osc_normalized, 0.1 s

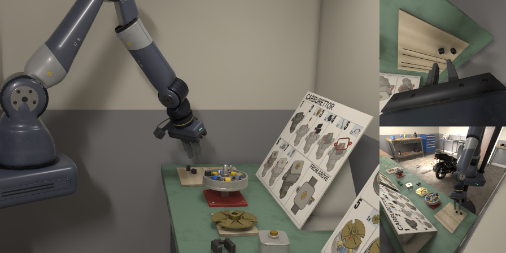R 540 -93 888, 45 11 -89, -24 97 0, 22. Camera -357 -1246 1276, 59 78 -20, 80 -60 2

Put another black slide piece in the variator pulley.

[0.005, 0.006, -0.021, 0.000, 0.000, 0.000, 0.61]
